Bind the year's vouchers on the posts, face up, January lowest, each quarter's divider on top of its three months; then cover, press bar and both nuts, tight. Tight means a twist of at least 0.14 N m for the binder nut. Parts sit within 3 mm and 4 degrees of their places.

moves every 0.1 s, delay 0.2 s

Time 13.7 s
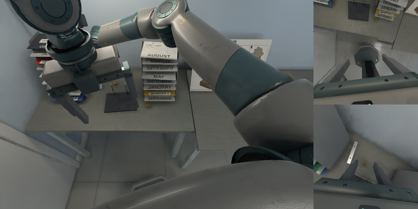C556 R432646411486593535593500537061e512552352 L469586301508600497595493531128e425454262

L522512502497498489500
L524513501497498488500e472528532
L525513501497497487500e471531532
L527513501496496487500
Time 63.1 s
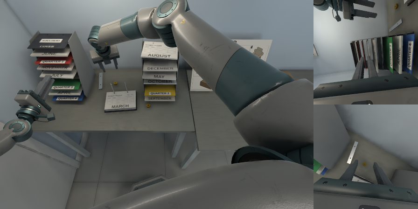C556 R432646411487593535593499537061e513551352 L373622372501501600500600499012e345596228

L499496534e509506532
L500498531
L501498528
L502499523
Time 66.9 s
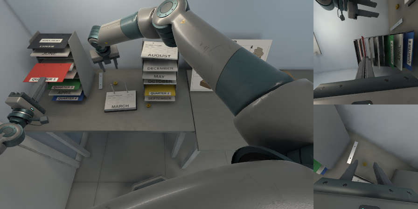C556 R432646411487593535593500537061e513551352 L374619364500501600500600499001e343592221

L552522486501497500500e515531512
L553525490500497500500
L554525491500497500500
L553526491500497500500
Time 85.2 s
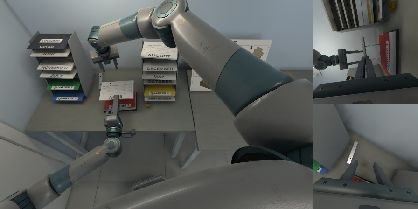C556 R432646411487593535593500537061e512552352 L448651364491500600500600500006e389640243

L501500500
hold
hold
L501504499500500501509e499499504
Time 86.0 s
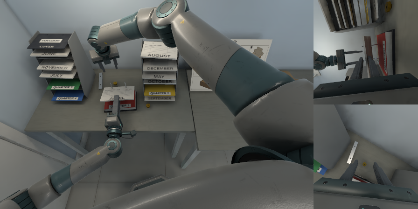C556 R432646411487593535593500537061e512551352 L448654364491500600500600500021e389640243

L501516499493500500500
L501516499491500499500
L501516499490500499504
L501515499490500499500
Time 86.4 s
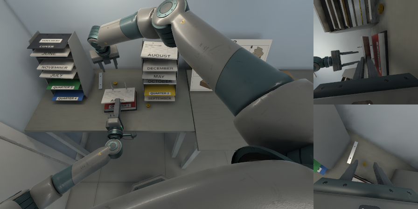C556 R432646411487593535593500537061e512551352 L448660364491505599500600495011e390640242

L501514498490500499500
L501510498
L501505499496500500500
hold
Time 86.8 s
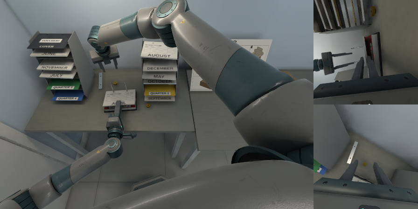C556 R432646411487593535593500537061e512551352 L448665364492517598502599483015e390640243

hold
hold
L501499494500500500504
L502499488
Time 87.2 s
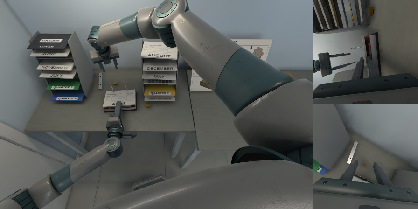C556 R432646411487593535593500537061e512551352 L448666364492519598501598481015e390640243

L502499484
L503499483
L503499483e496500492
L502499484
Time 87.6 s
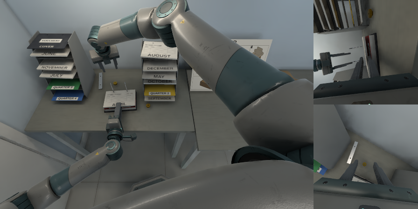C556 R432646411487593535593500537061e512551352 L448666360492519598502598481019e389640241

L501499489501500500503
L501499495501500500503
L501499498500500500496
hold
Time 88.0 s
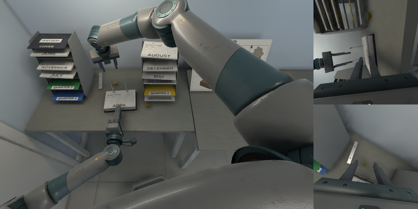C556 R432646411487593535593500537061e512551352 L448666355492519598502598481022e388640238

hold
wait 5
L500500500
hold
hold
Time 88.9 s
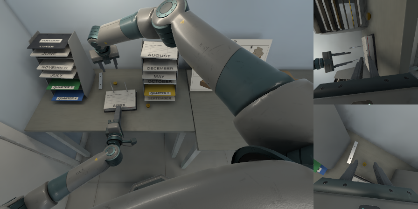C556 R432646411487593535593500537061e512551352 L448666355492519598502598481018e388640238

hold
L520488503502501500500
L539477508504503500500
L553469511506504500500e529509523
L555468511506504500503
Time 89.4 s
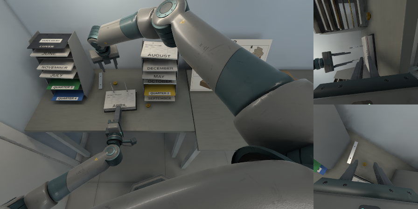C556 R432646411487593535593499537061e512551352 L449666356492519598502598481018e389641238

L556468510506504500500
L556468510506504500496e534506526
L556468510506505501500
L556467511506505501500
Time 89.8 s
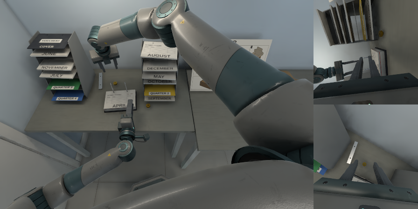C556 R432646411487593535593500537061e512552352 L468655359497512599501599488021e400644246

L556468511505505500500
L554469511505504500500e537500527
L547473514505504500500
L537478519504503500500
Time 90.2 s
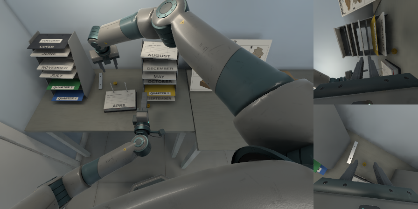C556 R432646411487593535593500537061e512552352 L487644363502505600500600495017e413646254

L524486525503502500500
L514492529
L506496530
L502498528
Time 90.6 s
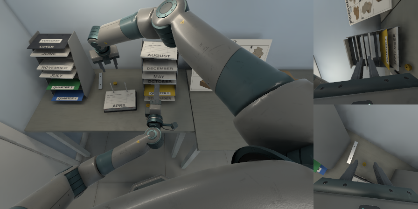C556 R432646411486593535593500537061e512552352 L501637370505500600500600500017e423645263

L501498523
L501499520e503491516
L501499518
L501499516
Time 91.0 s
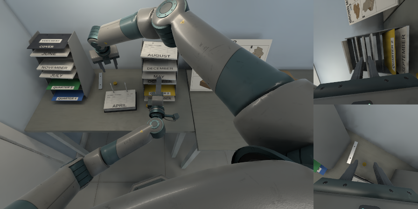C556 R432646411486593535593500537061e512551352 L503636380506499600500600501017e427642269

L501499511
hold
hold
hold
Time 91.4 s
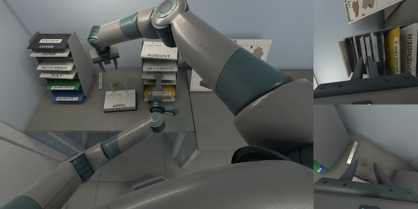C556 R432646411486593535593500537061e512551352 L503636386506500600500600500017e428640273

hold
hold
hold
L499499498
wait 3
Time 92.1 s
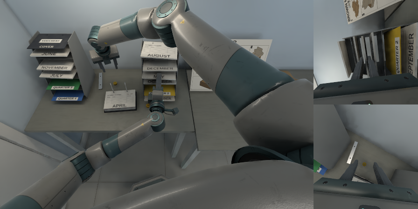C556 R432646411486593535593500537061e512551352 L503636386506500600500600500017e428640273

L501499499500500500483
hold
hold
hold
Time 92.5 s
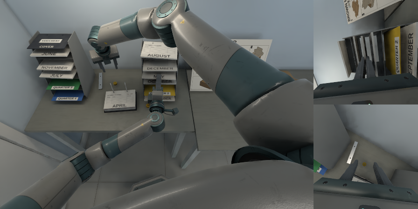C556 R432646411486593535593500537061e512551352 L503636386506500600500600500006e428640273

L500498499
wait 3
L500497494
L500496487
L500496472
L500498459
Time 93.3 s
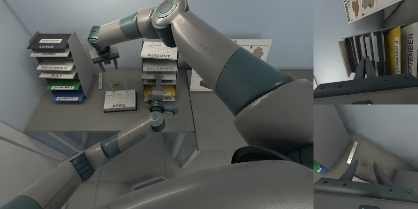C556 R432646411486593535593500537061e512551352 L503636386506500600500600500006e428640273

L500499450e489513473
L499499447
L496498447
L492499448
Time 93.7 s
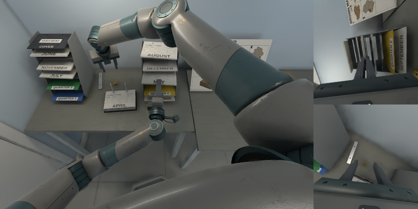C556 R432646411486593535593500537061e512551352 L503635374506501600500600499006e425644266

L482499452e476508469
L471502456
L459507466501498500500
L451512476501495500500e462498471
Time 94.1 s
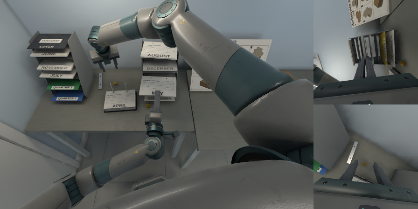C556 R432646411486593535593500537061e512552352 L500635356506501600500600499006e420648255

L445516486501493500500
L442519492500492500500
L442519497500492500500
L444517503500492500500e471491487
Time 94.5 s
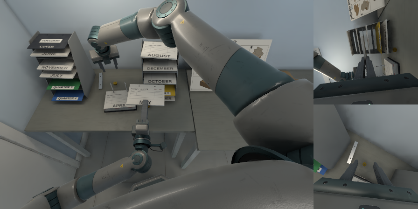C556 R432646411486593535593500537061e512552352 L484639347502500600500600500006e407647244

L451513510501494501500
L459509517
L466505524
L470502530500499500500
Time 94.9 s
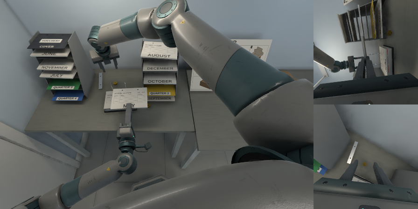C556 R432646411487593535593500537061e512552352 L465645347493500600500600500006e396645238

L472500533e485486518
L473499533
L480499525
L488499515
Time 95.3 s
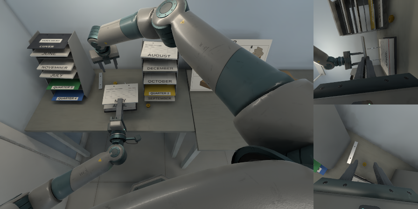C556 R432646411487593535593500537061e512551352 L453647357492500600500600500006e390640241

hold
hold
hold
L501499500
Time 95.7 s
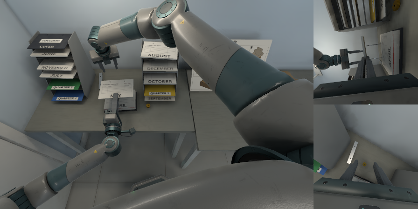C556 R432646411487593535593500537061e512552352 L447647364492500600500600500006e387638245

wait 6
L502498499
hold
hold
hold
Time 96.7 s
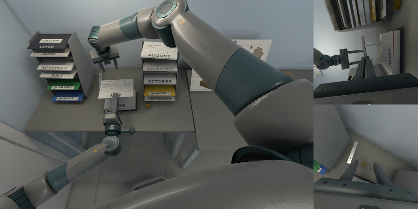C556 R432646411487593535593500537061e512552352 L447647364491500600500600500006e387638245

L501501499
L501503499
L501505499
L501505500
L501505499
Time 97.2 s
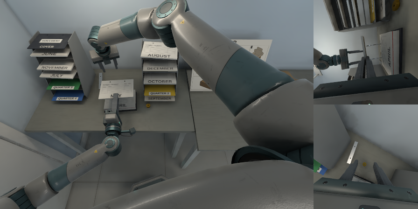C556 R432646411487593535593500537061e512552352 L448648364491500600500600500006e387638245

L501505499
L502506499
L502505499500500500500
L502504499
